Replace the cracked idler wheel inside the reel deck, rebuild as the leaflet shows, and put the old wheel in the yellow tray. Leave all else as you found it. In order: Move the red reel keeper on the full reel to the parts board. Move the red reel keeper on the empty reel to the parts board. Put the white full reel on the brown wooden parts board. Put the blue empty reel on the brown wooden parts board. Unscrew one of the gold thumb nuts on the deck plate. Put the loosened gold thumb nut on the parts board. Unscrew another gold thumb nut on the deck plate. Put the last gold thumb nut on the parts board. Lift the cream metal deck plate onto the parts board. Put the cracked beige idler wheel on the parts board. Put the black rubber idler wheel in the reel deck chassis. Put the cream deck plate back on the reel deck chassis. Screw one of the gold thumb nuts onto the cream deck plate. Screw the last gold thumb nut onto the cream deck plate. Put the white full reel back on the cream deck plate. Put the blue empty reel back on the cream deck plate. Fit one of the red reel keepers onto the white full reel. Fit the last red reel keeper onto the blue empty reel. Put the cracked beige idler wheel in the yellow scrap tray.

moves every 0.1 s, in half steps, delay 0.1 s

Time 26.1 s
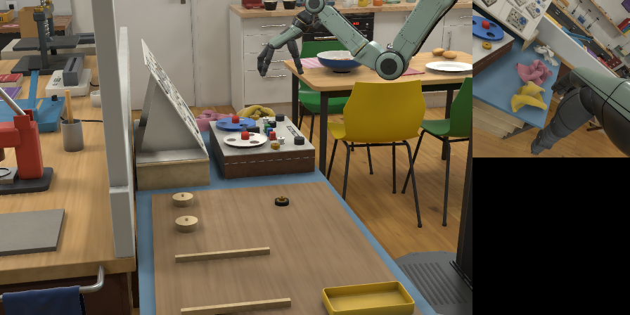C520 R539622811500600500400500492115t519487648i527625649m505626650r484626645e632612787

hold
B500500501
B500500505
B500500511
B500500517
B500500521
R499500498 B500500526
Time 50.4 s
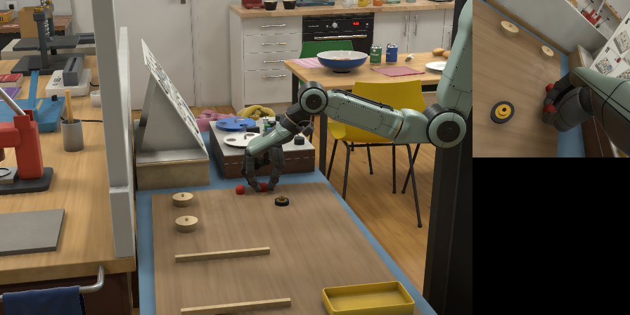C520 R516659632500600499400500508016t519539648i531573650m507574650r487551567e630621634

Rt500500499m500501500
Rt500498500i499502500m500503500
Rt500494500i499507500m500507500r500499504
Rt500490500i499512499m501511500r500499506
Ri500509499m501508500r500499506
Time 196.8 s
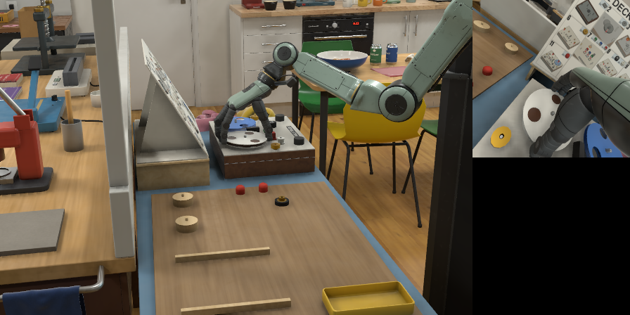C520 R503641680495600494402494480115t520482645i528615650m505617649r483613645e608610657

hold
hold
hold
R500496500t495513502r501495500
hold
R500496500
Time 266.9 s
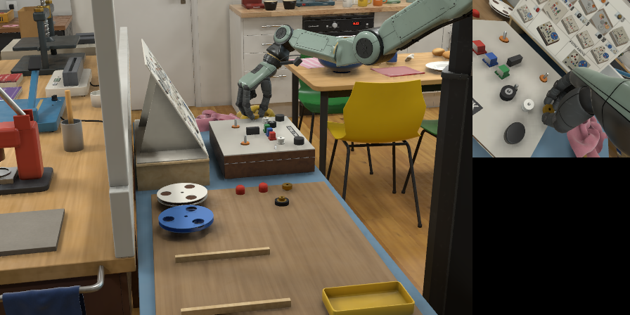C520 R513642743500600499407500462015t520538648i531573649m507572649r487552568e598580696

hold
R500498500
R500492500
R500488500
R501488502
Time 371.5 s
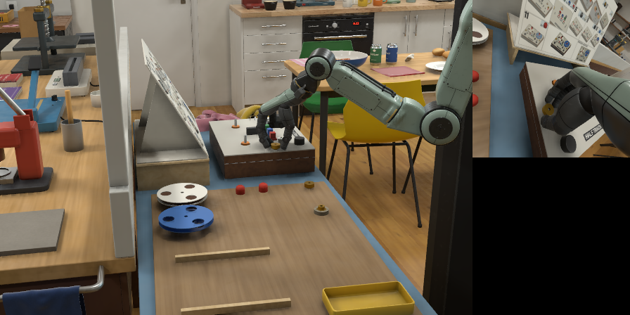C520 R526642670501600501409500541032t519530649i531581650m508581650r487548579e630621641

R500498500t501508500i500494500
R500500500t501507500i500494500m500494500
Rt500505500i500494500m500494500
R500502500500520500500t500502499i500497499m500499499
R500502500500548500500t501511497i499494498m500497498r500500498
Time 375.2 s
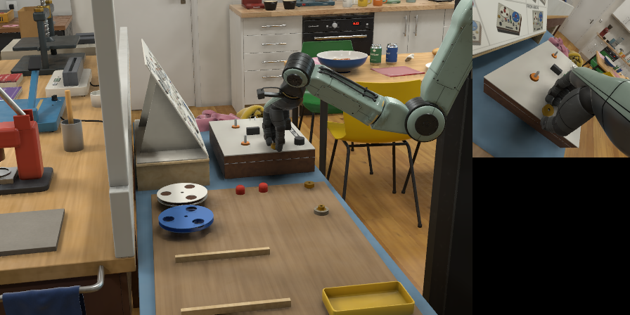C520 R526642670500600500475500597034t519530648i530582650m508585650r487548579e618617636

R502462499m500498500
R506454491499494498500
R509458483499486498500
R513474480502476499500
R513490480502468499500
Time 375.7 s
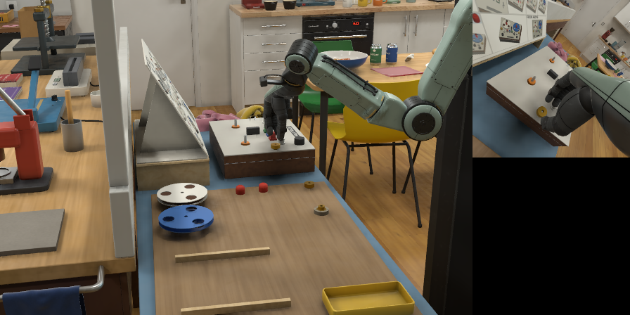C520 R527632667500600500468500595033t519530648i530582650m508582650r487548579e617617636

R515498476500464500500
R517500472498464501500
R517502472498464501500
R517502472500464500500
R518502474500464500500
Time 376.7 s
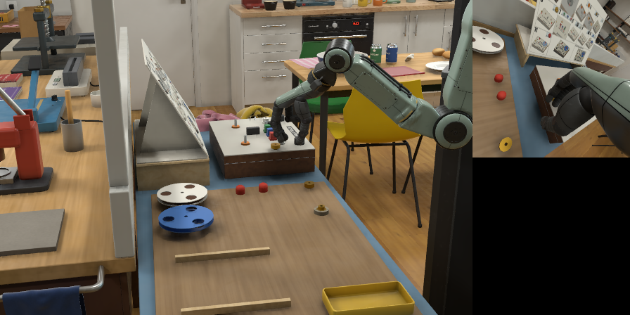C520 R537634652500600500414500551033t519530648i530582650m508582650r487548579e638623635

R517522472498464501500
R517524472498464501500
R518526474500466500500
R518528474500466500500
R517530472500464500500
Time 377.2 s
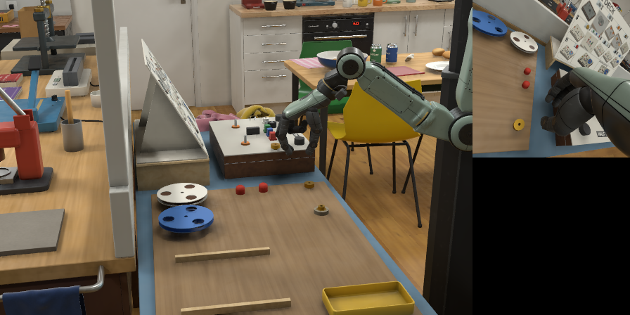C520 R541641645500600501402500519033t519530648i530582650m508582650r487548579e648624635

R517530472497464500500
R515528473497464500500
R515528476500468500500
R512528483500478500500
R507524490498486501500
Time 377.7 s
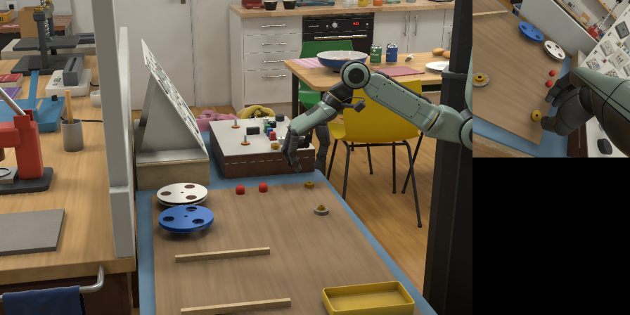C520 R546649637500600501401500486033t519530648i530582650m508582650r487548579e654624634

R502514496
hold
R500500500
hold
R500502500
R500516500
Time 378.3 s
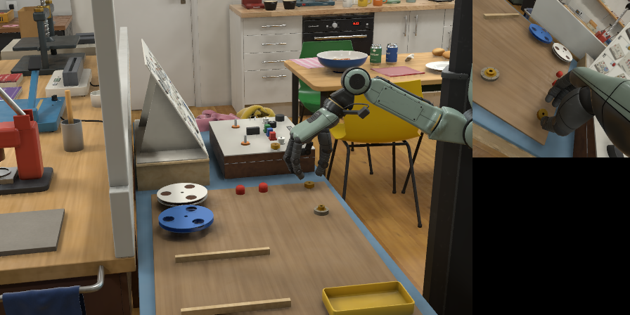C520 R546652637500600500402499482033t519530648i530582650m508582650r487548579e655624634

R501530502i500497500m500497500
R501532502t500504501i500493500m500493500
R500526500t500508500
R500516500t500510500i500494499m500494499
R500508500t500505500i500494500m500494500
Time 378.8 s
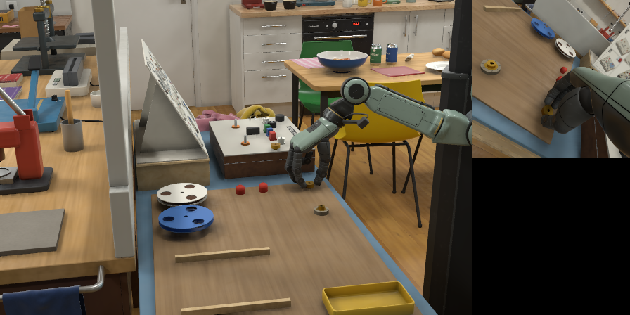C520 R546659637500600500402500482020t519536649i531576650m508575650r487548579e657624633

Rt500503499i500497499m500497499
Rt501510496i499494498m500495497r500501497
Rt502518494i498491497m499492496r500500496
Rt502519494i498491497
R500496500t502519494i499490497m499491497r500500497
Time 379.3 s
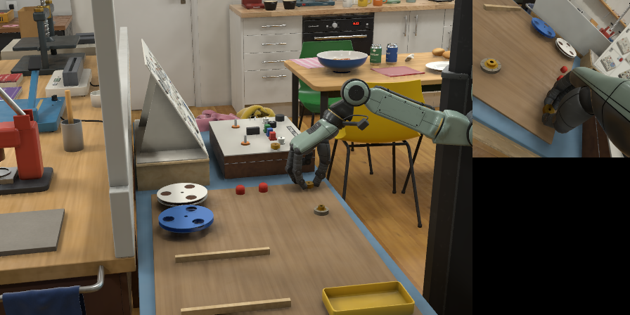C520 R546659637500600500402499482016t520538648i530574650m508573649r487548576e657624633

R500482500r500500497
R500464503r500500497
R495442514i498490497r500501497
R490426530500498497500r500501497
R483424551500496497500
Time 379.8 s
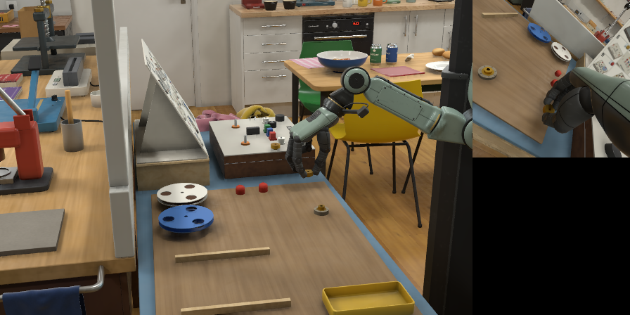C520 R545647640500600500402500481016t520538648i531573650m507573650r487549571e651624634

R478428570500496500500r500501497
R473438583500496500500
R472452592
R470472596500496497500r499502499
R470486599502492499500
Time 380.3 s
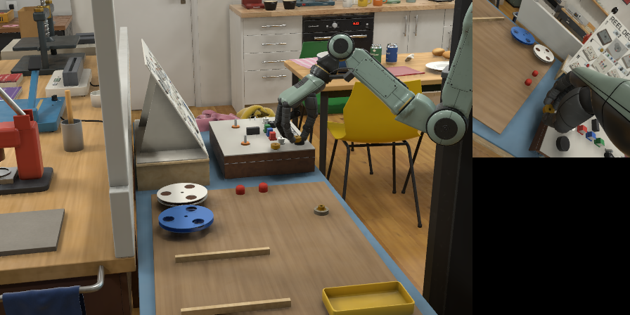C520 R538633663500600500403500478016t520538648i531573650m507573650r486551568e632621644

R469494601500492500500
R469498601500494500500
R469498601501496502500
R469498601501496502500
R469500601503494500500
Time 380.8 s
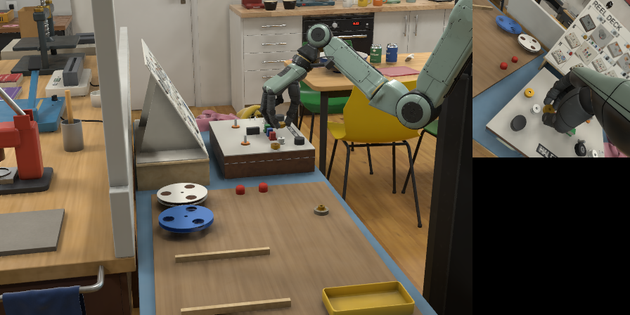C520 R529632691500600499404500471015t520538648i531573650m507573650r486552567e618614660

R469500601503494500500
R469498601501496502500
R470498599501496502500
R471498597503496500500
R472498595503494500500
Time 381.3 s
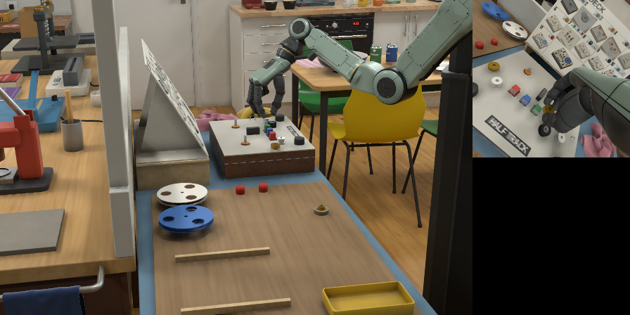C520 R520632719501600499406500466015t520538648i531573650m507573650r486552567e607600679

R473498586
R475498579501496502500
R479506569t501517495i498489496
R483524553503498500500
R487534535
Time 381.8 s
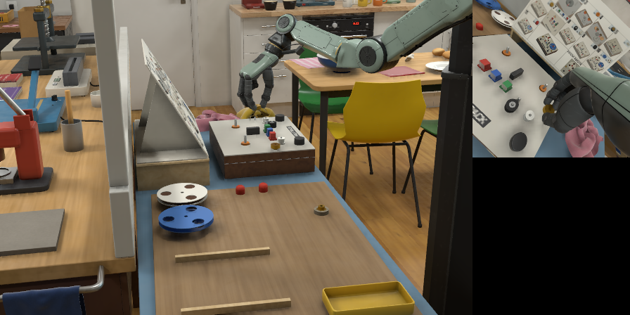C520 R514634740501600499407501462015t519538648i531572650m507573650r486552567e598582694

R493524518
R498510504502500503500
R500504497
hold
hold
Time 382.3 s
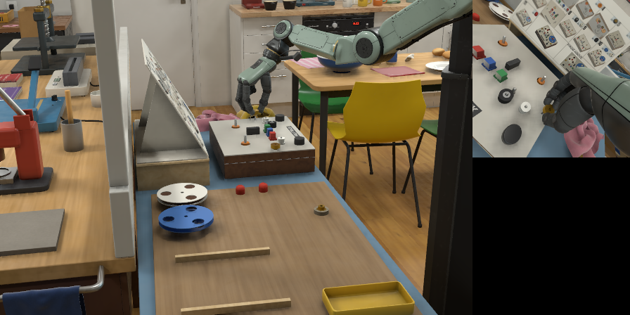C520 R513638742500600500408500462015t519538648i531572650m507573650r486552567e598580696

hold
R500502500
R502506499
R502508499
R502510499
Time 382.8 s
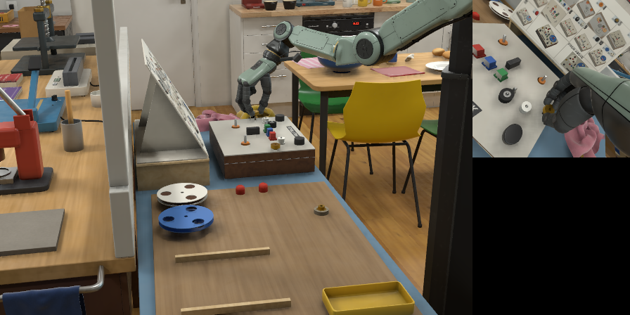C520 R513639742500600500408500462015t519538648i531572650m507573650r486552567e598581695

R502510499
R502510499
R502510499
hold
R500502500
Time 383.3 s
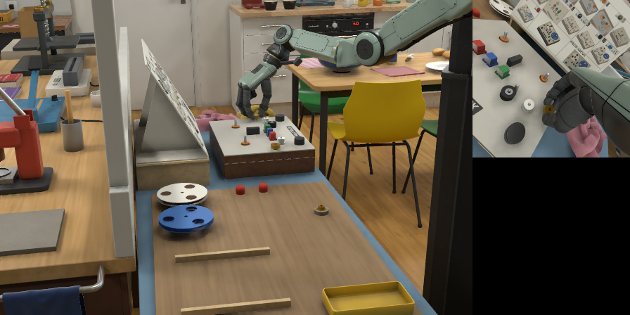C520 R513642742500600500408500462015t519538648i531572649m507573650r486552567e598581695

hold
hold
R502502499500522500500
R500502500500542500500
R499500498500550500500
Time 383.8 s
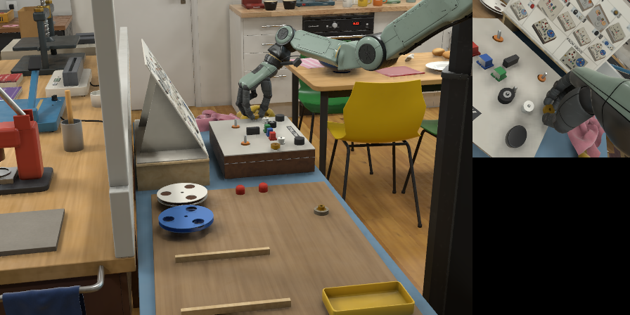C520 R513642742500600500403500477015t519538648i531572649m507572650r486552567e601587691

R499502498500552500500
R499502498500556500500
R499502498500562500500
R500502500500566500500
R500502500502566499500
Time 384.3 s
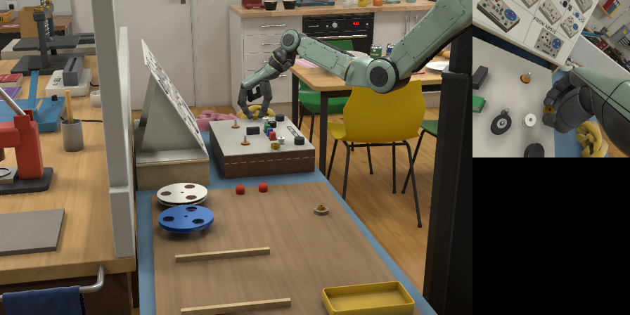C520 R513642742499600499406500533015t519538648i531572649m507572650r486552567e606599679

R500502500502566499500
R500502500500560500500
R500500500502534499500
R500500500502510499500
hold
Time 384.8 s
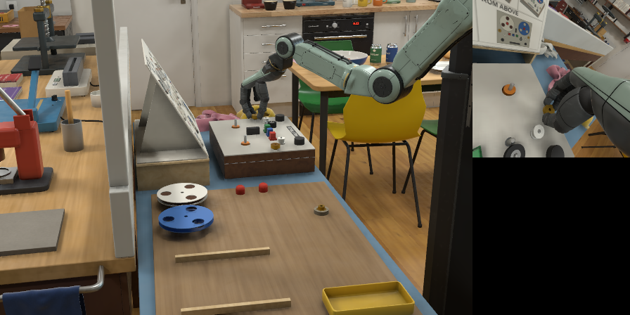C520 R513642742500600500426500568015t519538648i531572649m507572650r486552567e605602673

hold
R500500503502486503500t502513497i498493498m501494498
R496500505505474506500t501504499i499498499m500498499
R494498505506470508500t499500500i500501500m500501500
R494498505506468508500
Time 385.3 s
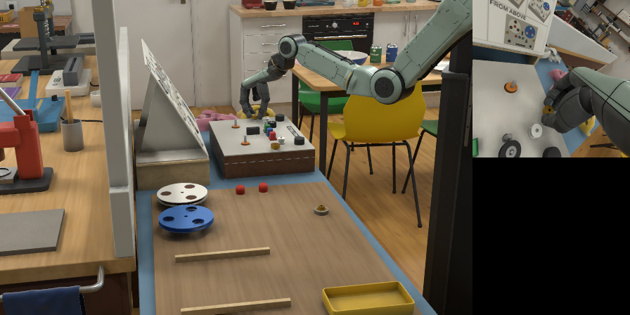C520 R513641742496600503417495555019t520534649i531572649m507572649r486552567e607603674

R492498506504468509500t499502499i500502500m500502500
R491498504504468509500t499502499m500502500
R491498504504468512500t499502499i500504500m500504500
R490498503504468512500t499500499i500508501m500509501r500498504
R491498502503468510500t499498499i500511501m500511501r500499506
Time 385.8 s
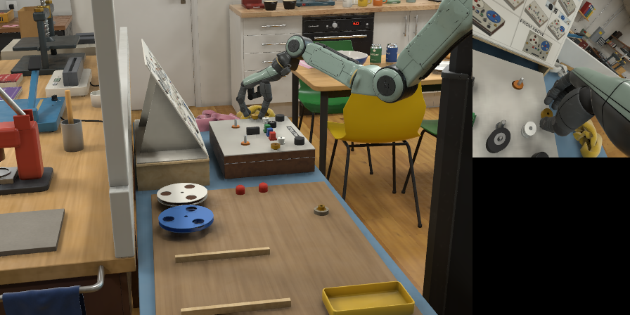C520 R511641743486599504405486527033t520526649i531577649m507578650r486552568e609603678

R488498501500470510500t499496498i500512500m500512500r501499506
R478498491500480507500t499493499i500512500m501511500r501499506
R469498483t499492499i500511500m501510500r500498505
R465500484r500498505
R464500492
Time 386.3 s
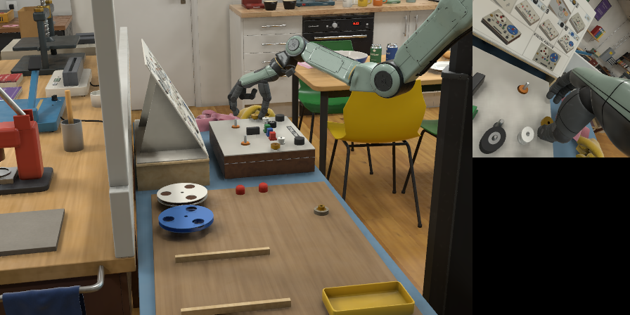C520 R505640740482598503403482513068t519508648i531595650m508595650r486549578e607600680

R465500507t501506500
R470500520t498508500
R484500532t495510500
R501500537t492509500
R518498537t487508500
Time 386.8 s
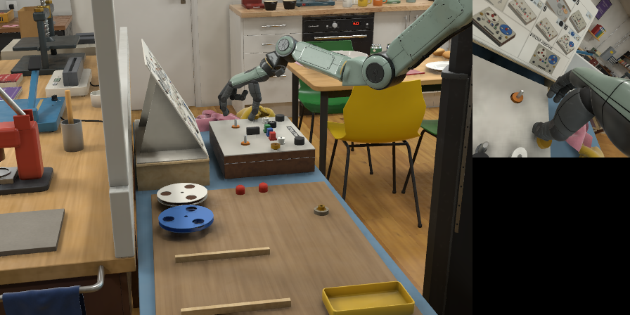C520 R499640744482598502403482514057t529520648i531596650m508596650r487548580e602594684

R531500527t485500500
R536502511t488493500
R534502492t494489501
R523500477t499490501
R510500470t504495501
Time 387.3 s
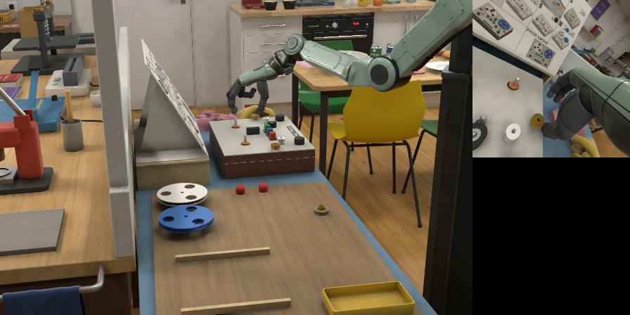C520 R507640746481598503403481513060t512516648i531596650m508596650r487548580e607598683

R495502471t507498501
R485502474t508500500
R474500482t509503500
R467500493t507507500
R466500505t505510500
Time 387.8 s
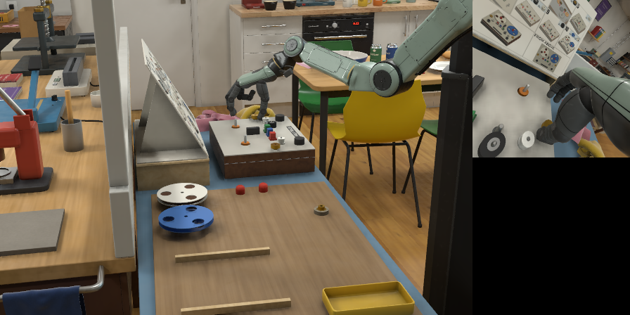C520 R504640740482598502403481513069t522507648i531596650m508596650r487548580e606599680

R473500521t501512500
R485500534t497511500
R501498537t494508500
R518498534t491502500
R530500523t490496500
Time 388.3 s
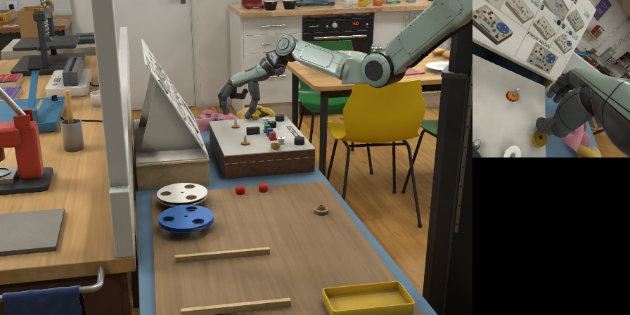C520 R500640746481598502403481513050t525527648i531596650m508596650r487548580e603594685

R535502506t491491500
R535504493t495488501
R525504481t499485501
R513502470t503486501
R497502467t505491501
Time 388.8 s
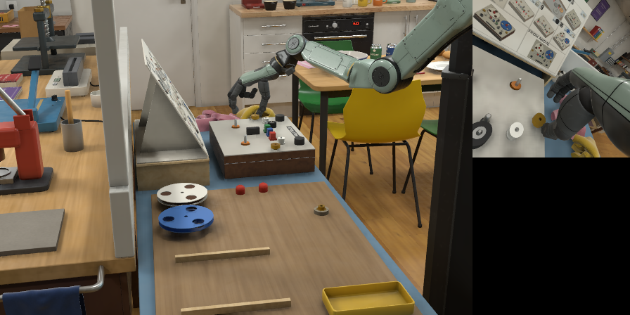C520 R508640744481598503403481513063t512514648i531596650m508596650r487548580e608599682

R485502471t507496501
R475500484t505501500
R468500494t506505500
R469500509t503508500
R473502521t501511500
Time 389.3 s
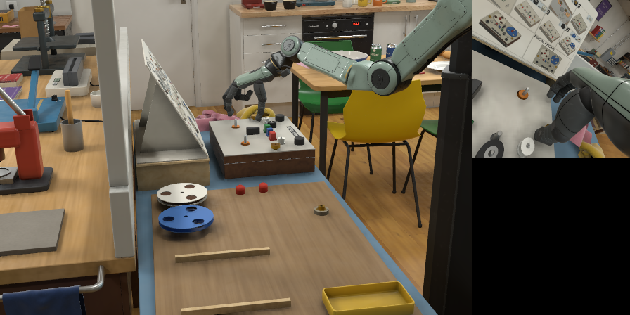C520 R502640740482598502403482513071t524506649i531596650m508596650r487548580e604598681

R486500531t497512500
R501500537t492511500
R518500537t489507500
R532500526t487500500
R538502511t490493500
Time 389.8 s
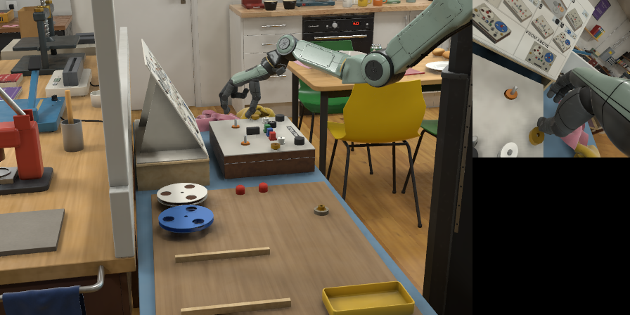C520 R502640747481598503403481514049t520527648i531596650m508596650r487548580e603594685

R535502493t494489500
R524504479t498487500
R513504470t502489500
R499502468t505492501
R485500471t508496501
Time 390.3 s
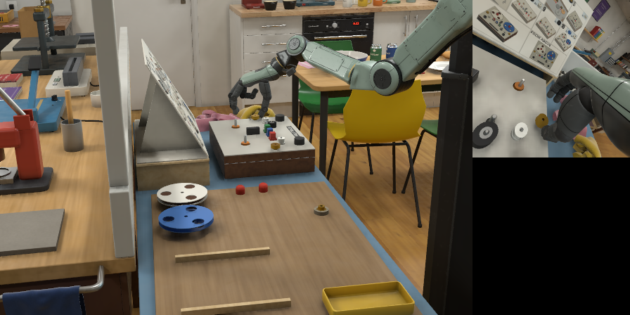C520 R507640742481598503403481513066t513511648i531596650m508596650r487548580e608600681

R475498484t507501501
R468500494t507505501
R468500507t504508501
R473502521t501511500
R484502532t497513500
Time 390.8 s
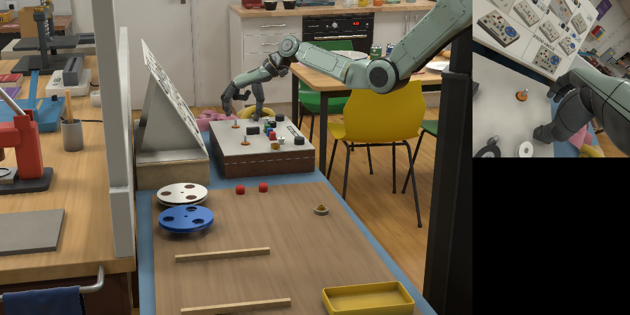C520 R500640741482598502403482513068t527508649i531596650m508596650r487548580e603596682

R499500538t493512499
R518498537t489507499
R532500526t489500500
R537500509t491494500
R534502492t495490501
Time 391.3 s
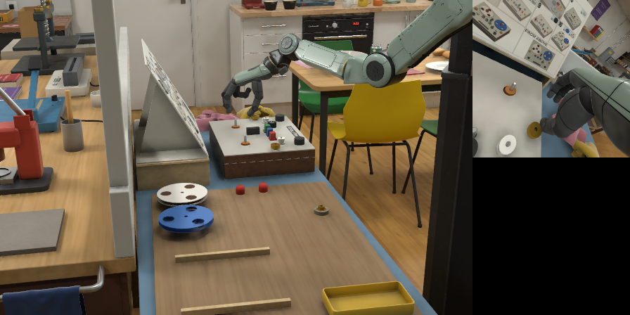C520 R504640747481598503403481513050t516527647i531596650m508596650r487548580e605595685

R523502477t498488501
R513504470t502488501
R499504468t506490501
R485504471t508495501
R474500482t509500501
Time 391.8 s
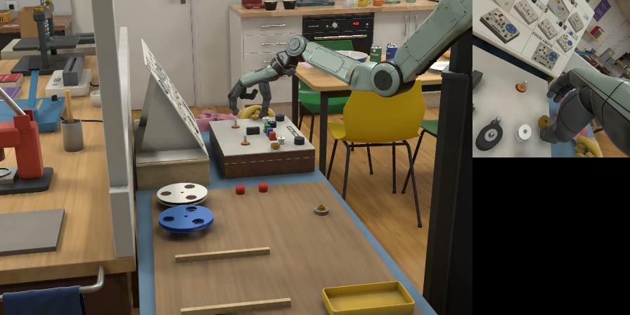C520 R506640741481598503403481513068t516508648i531596650m508596650r487548580e608600680

R470500493t506504501
R479500499t505508500
Rt501511500
Rt499511500
Rt497510500
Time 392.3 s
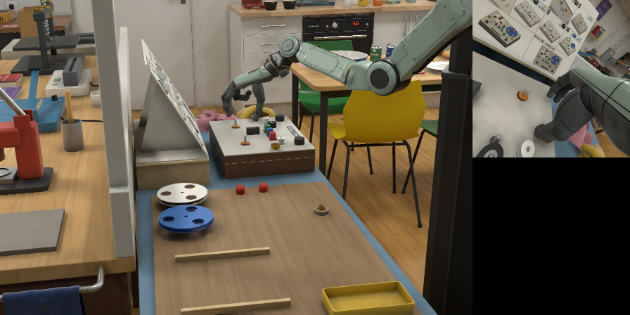C520 R502640739482598502403481513064t524512649i531596650m508596650r487548580e605599680

hold
R497498500t495505499
R496498495t494503499
R501494492500494497500t496502500i500497500m500496500
R507482490500482493500t499503500i500493500m500493500
